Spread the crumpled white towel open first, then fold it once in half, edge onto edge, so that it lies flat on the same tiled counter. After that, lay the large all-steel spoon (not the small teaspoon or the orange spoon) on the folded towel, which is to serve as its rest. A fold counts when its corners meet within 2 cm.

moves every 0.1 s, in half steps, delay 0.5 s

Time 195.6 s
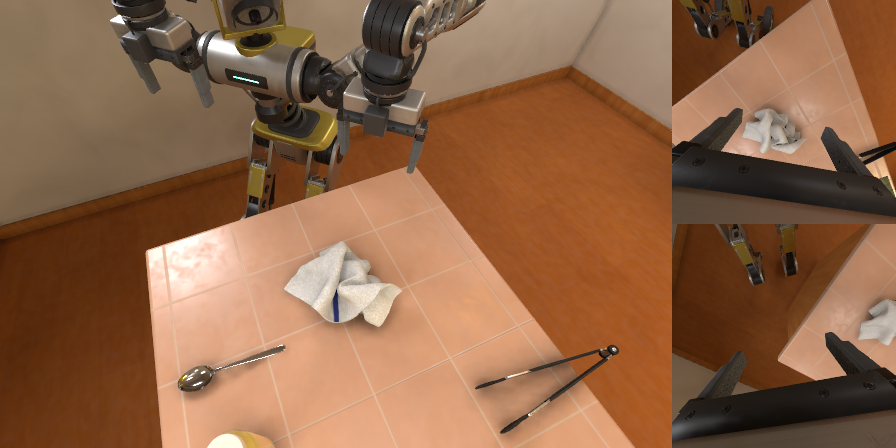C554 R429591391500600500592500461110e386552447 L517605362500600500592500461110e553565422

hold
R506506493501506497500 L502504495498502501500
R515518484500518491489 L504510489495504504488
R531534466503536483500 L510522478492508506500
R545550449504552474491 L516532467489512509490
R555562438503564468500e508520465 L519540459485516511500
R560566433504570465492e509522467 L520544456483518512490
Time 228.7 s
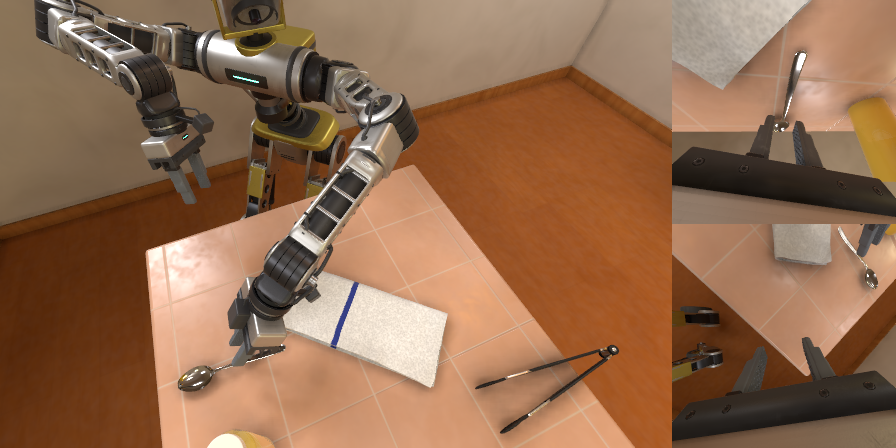C554 R431627363513594468484470406050e369575428 L455649293450580466533481407027e522593371

L498514496e490500498
L502506499e497498499
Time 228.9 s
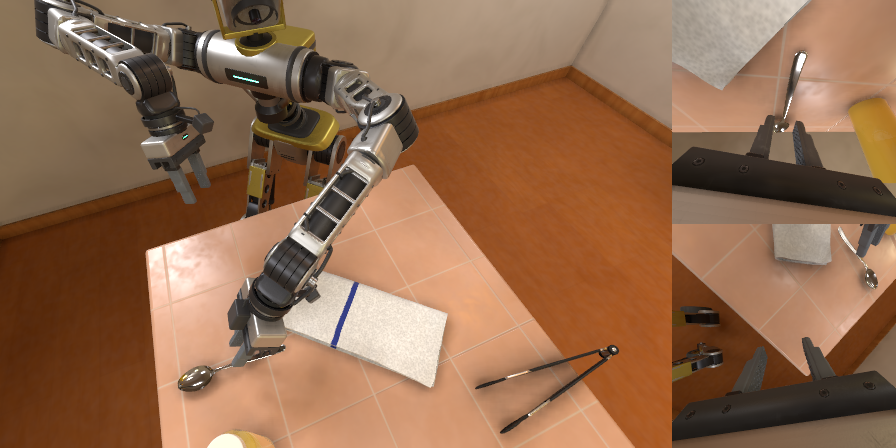C554 R431627363513594468484470406050e369576428 L454651292450580466532481407027e520594370

hold
hold
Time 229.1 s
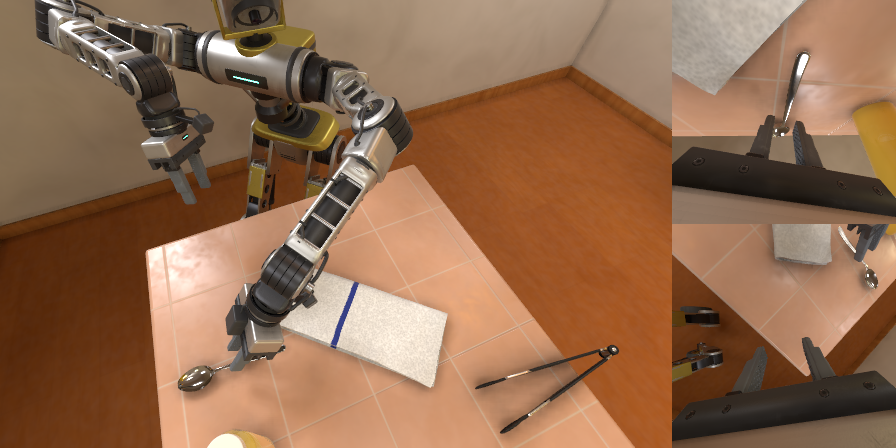C554 R431627363513594468484470406050e369576428 L452654291450580466532481407027e517594369

L500500500500500500473
L500500500
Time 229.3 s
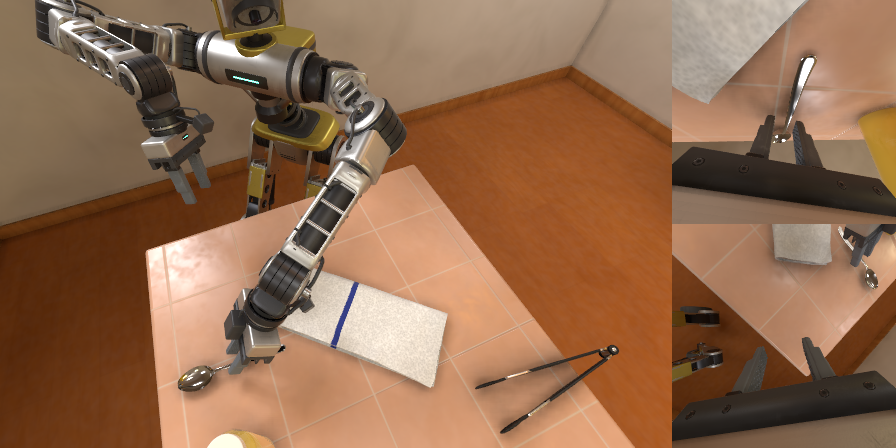C554 R431627363513594468484470406050e369575428 L452657291450580466532481407027e515594369

hold
hold
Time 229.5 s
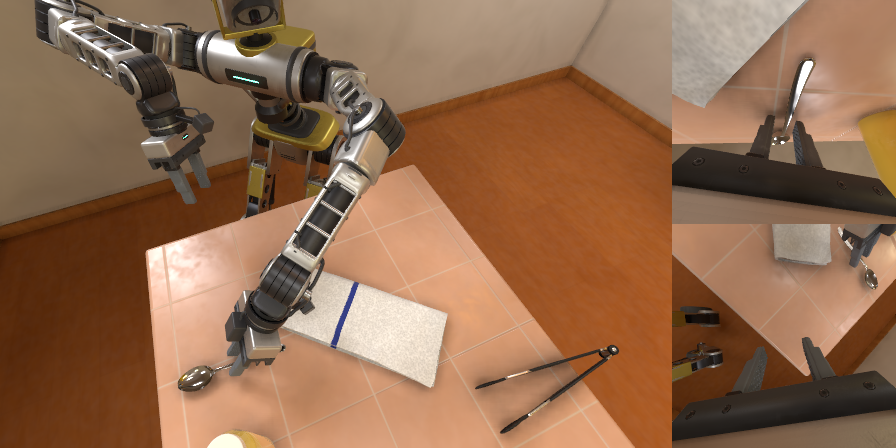C554 R431627363513594468484470406050e369575428 L452657291450579466532481407027e515594369

hold
hold
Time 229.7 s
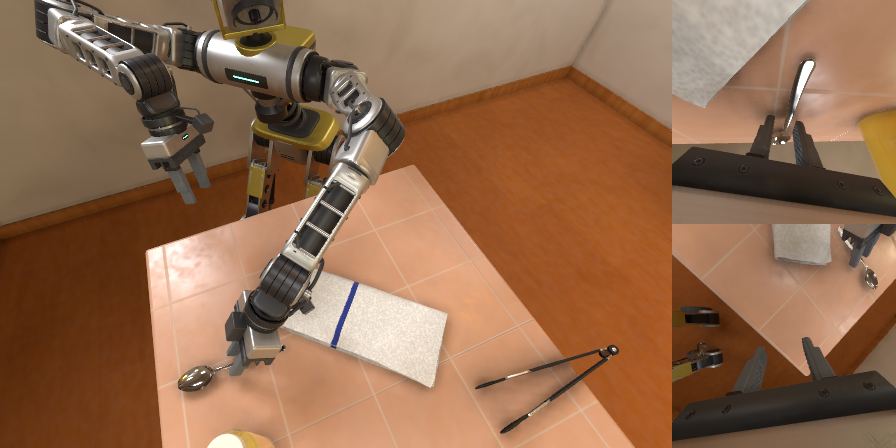C554 R431627363513594468484470406050e369575428 L452657291450580466532481407027e515594369

L503490503500502500500
L509476505500506500500
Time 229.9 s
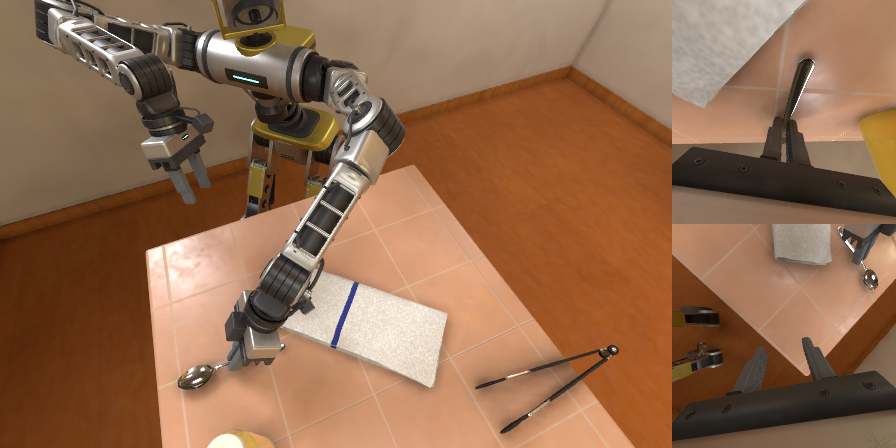C554 R431627363513594468484470406050e369575428 L452657291450579466532481407007e515594369

L521460508500510500500e527498507
L533452514500514500500
L551458521500522500500
L568470529500530500500
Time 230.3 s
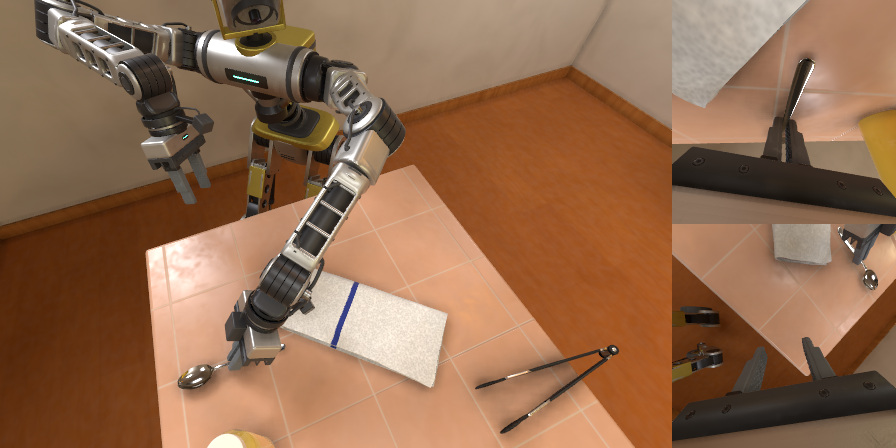C554 R431627363513594468484470406050e369575428 L452657291450580466532481407007e516594369

L583484537501536502500
L591492540501538502500
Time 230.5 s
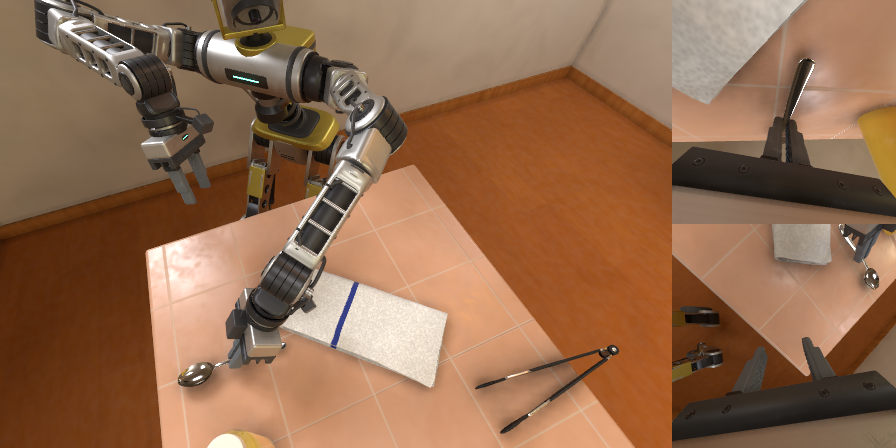C554 R431627363513594468484470406050e369575428 L453654291449580468529481406007e519593370

L593496541500540500500e548514520
L593498541500540500500e539512518
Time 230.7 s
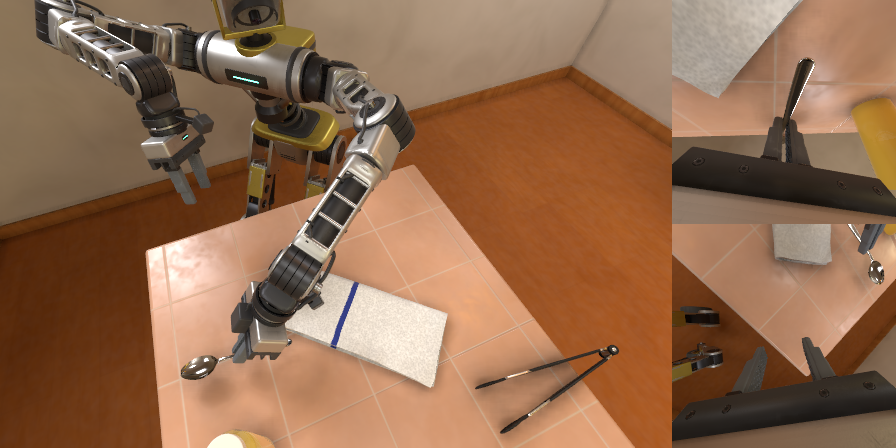C554 R431627363513594468484470406050e369576428 L458648293447580471523481405007e524593372

L592502539502538499500
L587508537502534499500
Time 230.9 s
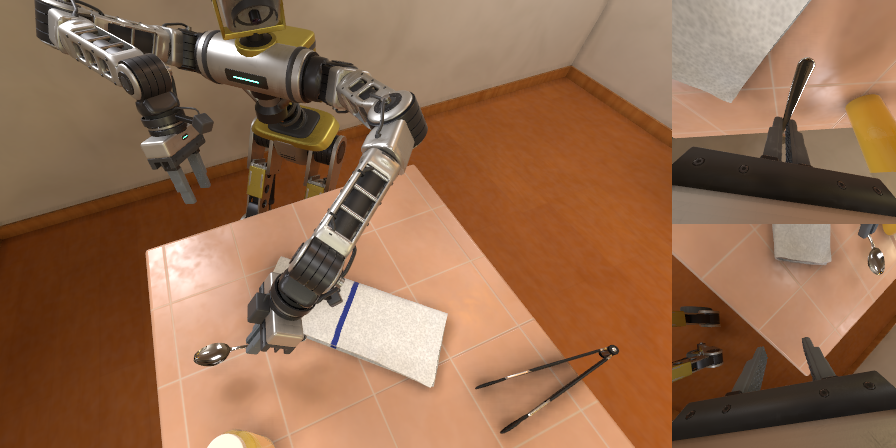C554 R431627363513594468484470406050e369576428 L466646297444579478511481403007e531595374

L571522531500526500500
L555534525500518500500
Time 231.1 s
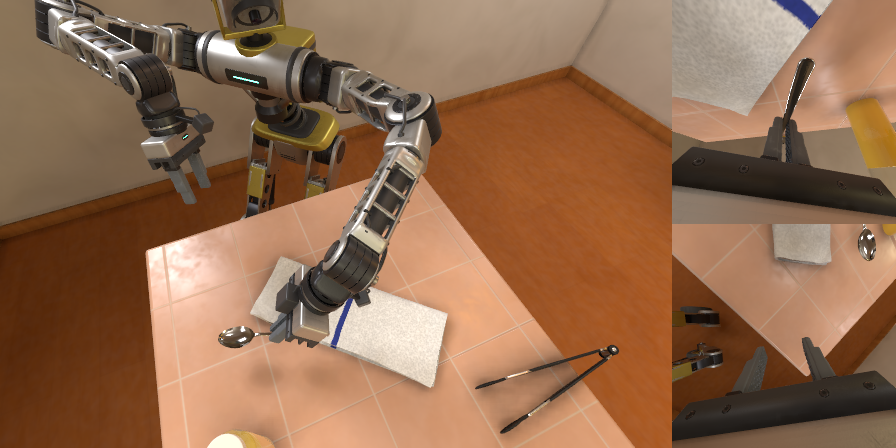C554 R431627363513594468484470406050e369575428 L477645301440579486497481402007e537596376

L538534516502510499500
L522524510
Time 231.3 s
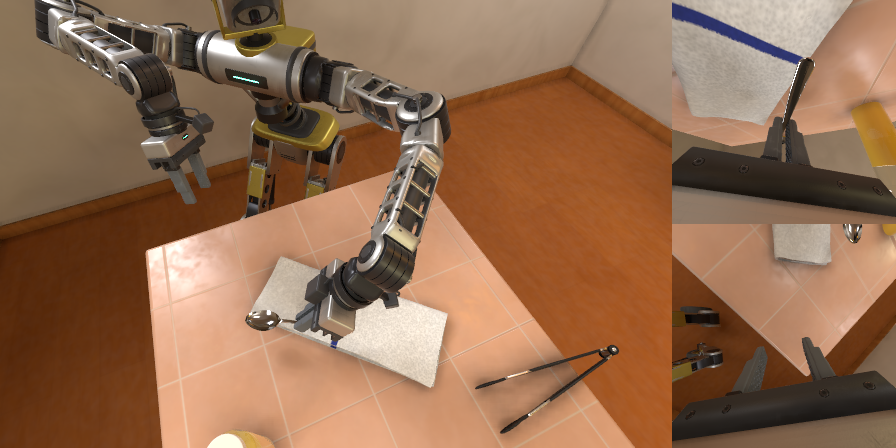C554 R431627363513594468484470406050e369576428 L487645306439579495482481404007e541598378

L509512505
L503504501
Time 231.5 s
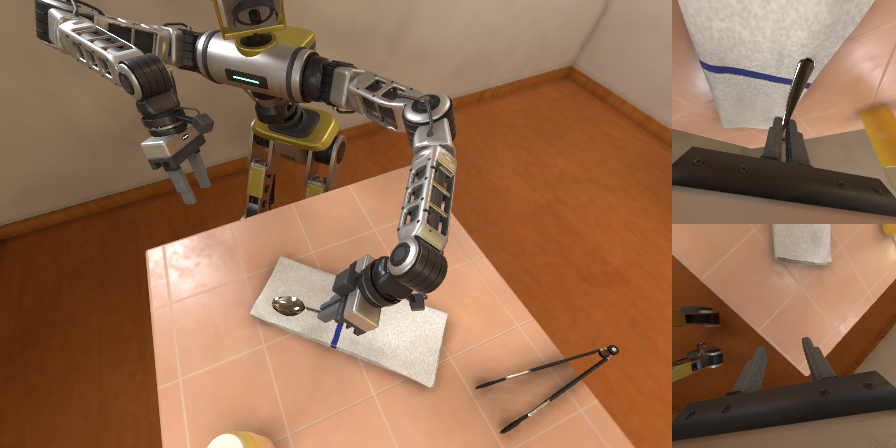C554 R431627363513594468484470406050e369576428 L496646310439579503471481406007e544600379

hold
hold
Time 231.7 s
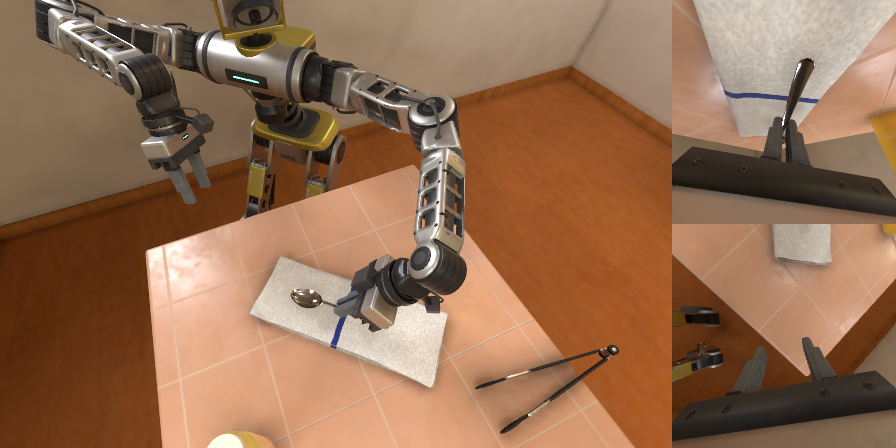C554 R431627363513594468484470406050e369576428 L502650312439579506465481408007e545602380

L500502500
L500504500
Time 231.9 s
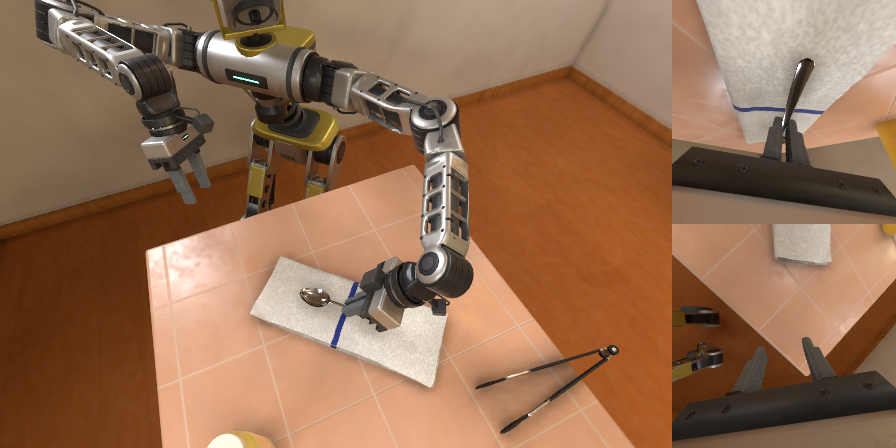C554 R431627363513594468484470406050e369576428 L504652313439579507465481408007e546602381

L500508500
L500512500
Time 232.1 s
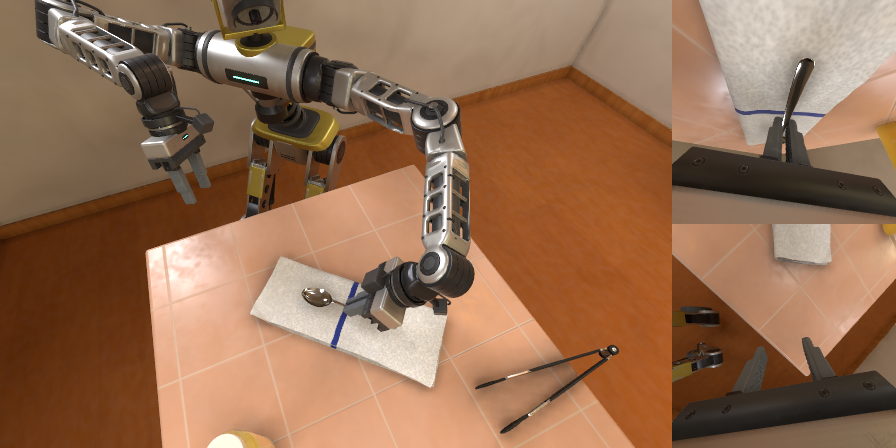C554 R431627363513594468484470406050e369575428 L504652313439579507465481408007e546602381

L500512500
L500508500
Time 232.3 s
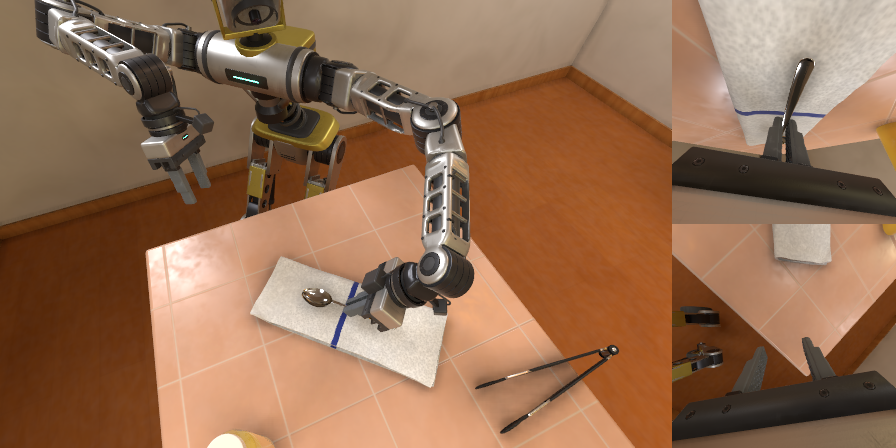C554 R431627363513594468484470406050e369575428 L504653313439579507465481408007e546602380

hold
hold
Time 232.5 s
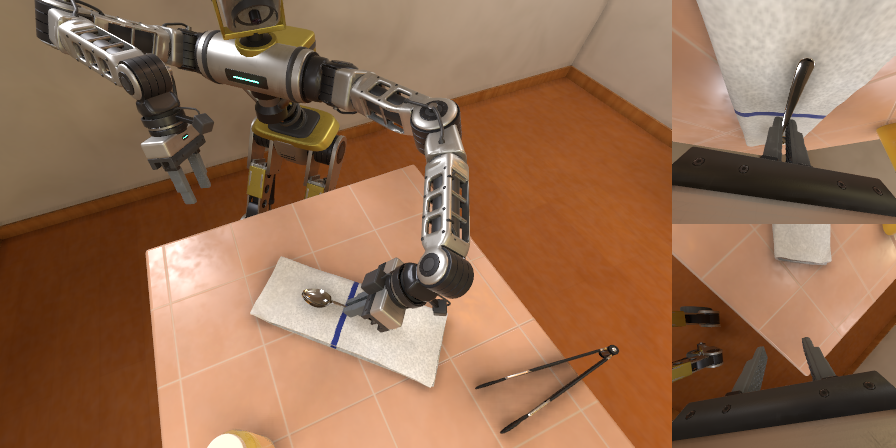C554 R431627363513594468484470406050e369575428 L504653313439579507465481408007e546603380

hold
L500500500500502500513
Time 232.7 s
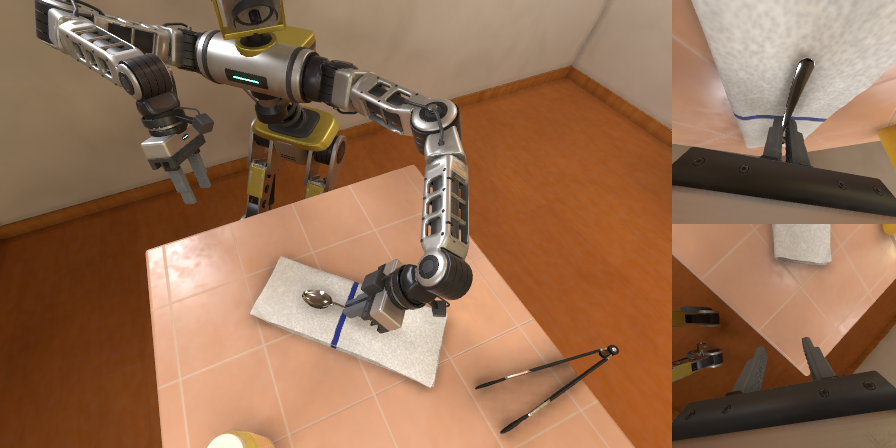C554 R431627363513594468484470406050e369575428 L504655313439579507465481408007e546603380

L500496500
L502490499500500500503
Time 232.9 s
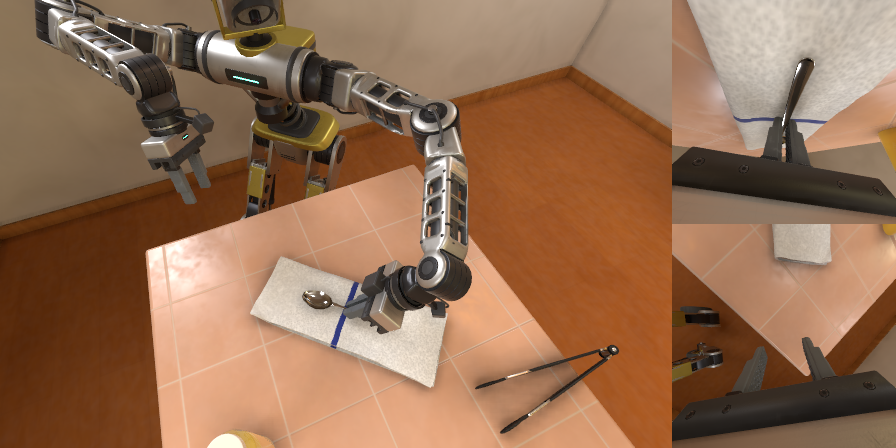C554 R431627363513594468484470406050e369575428 L504655313439579507465481408007e546603380

L508474499
L518458501499498498500
L526442508501496493500
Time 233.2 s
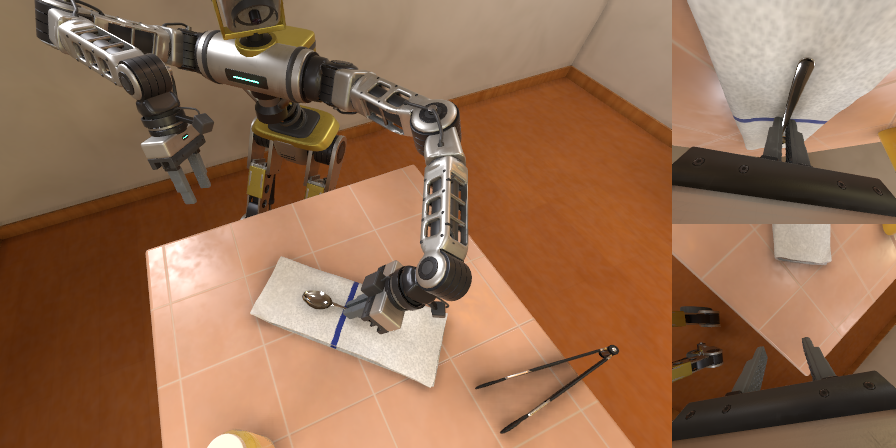C554 R431627363513594468484470406050e369575428 L504655313439579507464481409020e546603380

L531430521503494488509
L534426537505490478500
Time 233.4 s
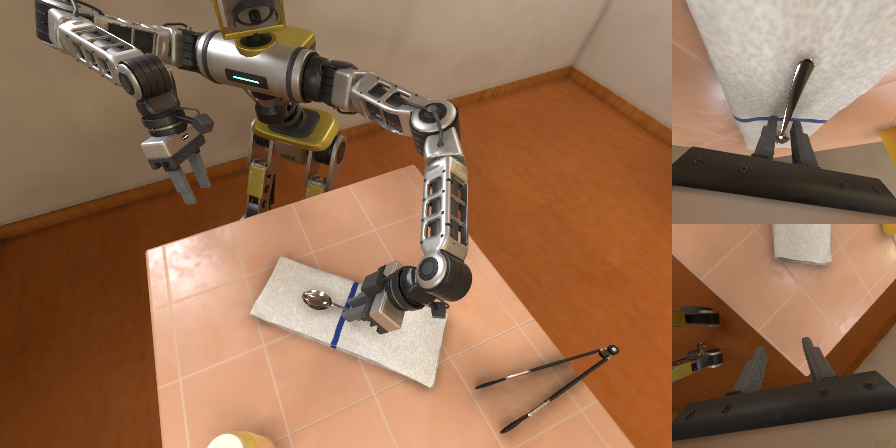C554 R431627363513594468484470406050e369576428 L504654313439579508464481409023e546603380

L537428553508486470507
L537430558509486467500
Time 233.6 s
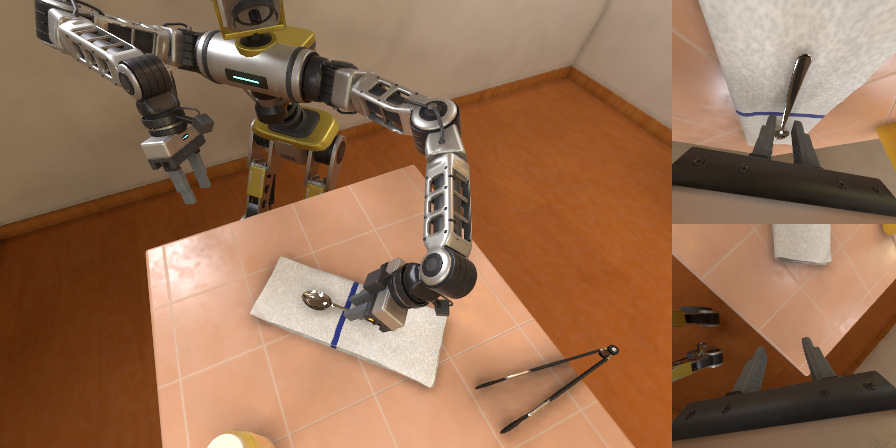C554 R431627363513594468484470406050e369576428 L506650313440580507465481408023e546602381

L536436556508486470500
L528452542507488477500
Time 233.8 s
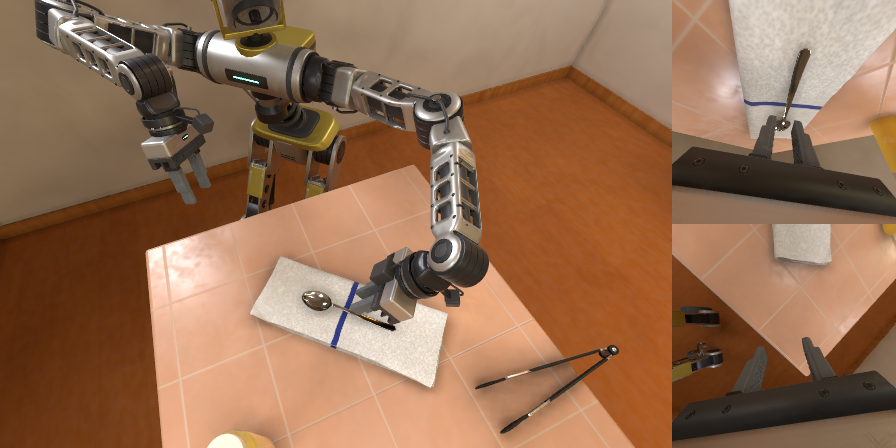C554 R431627363513594468484470406050e369576428 L509642315443582506466484407032e548598383

L519470528506492484500
L508486514
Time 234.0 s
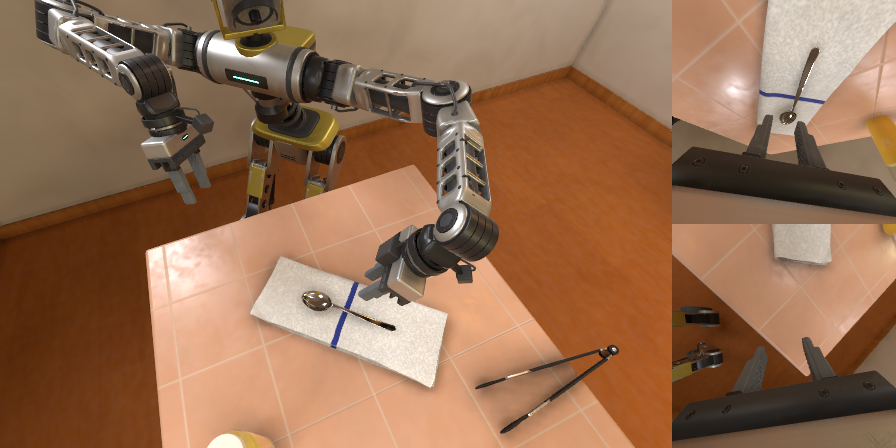C554 R431627363513594468484470406050e369576428 L513634321453588506469490405039e552595388

L502496504501500497500
hold
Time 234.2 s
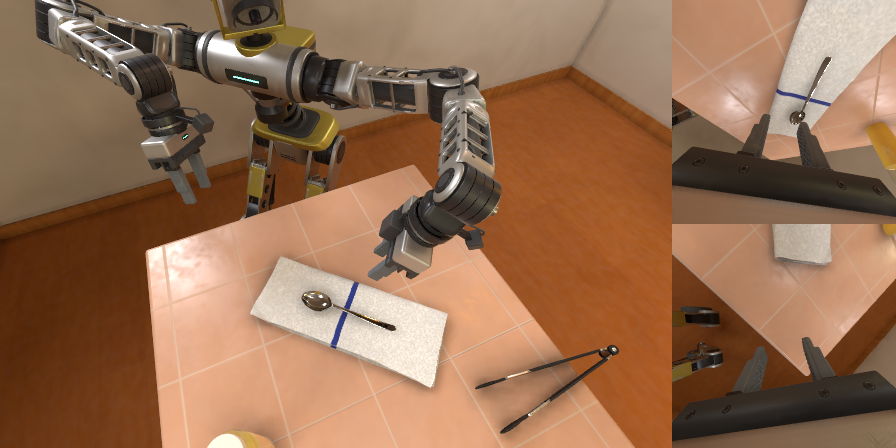C554 R431627363513594468484470406050e369576428 L517626327463593506474496404039e554592392

hold
hold
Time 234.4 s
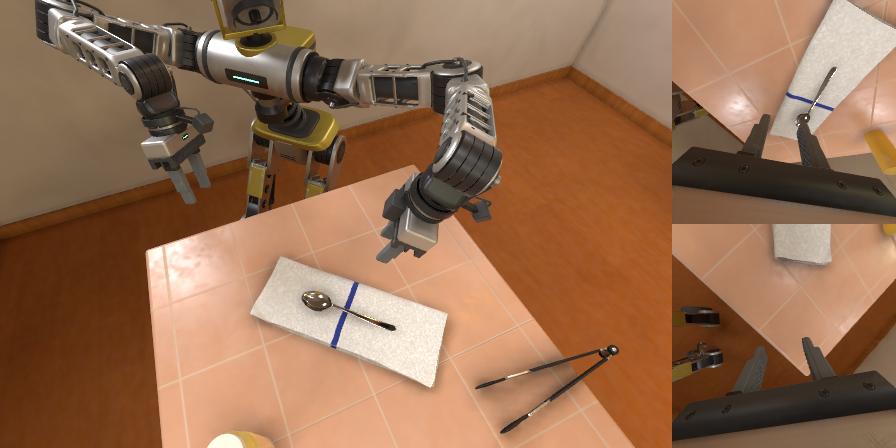C554 R431627363513594468484470406050e369576428 L520623330469595506477499403039e555590394

hold
hold
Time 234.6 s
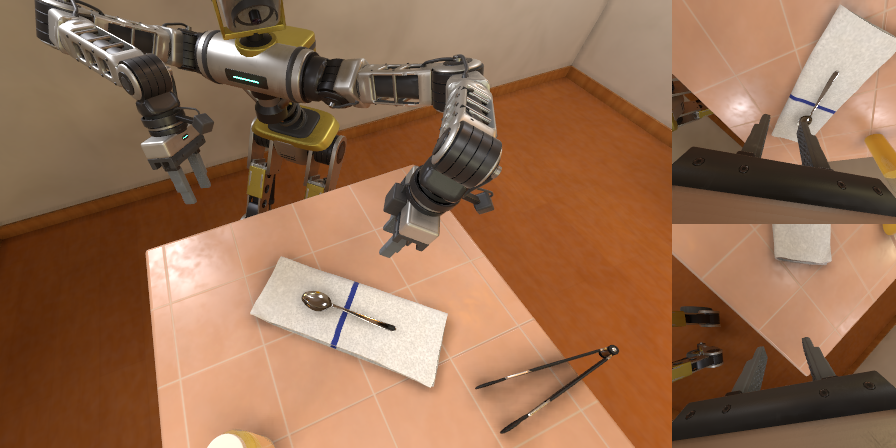C554 R431627363513594468484470406050e369576428 L520622331470595507477500403039e555590394

hold
hold
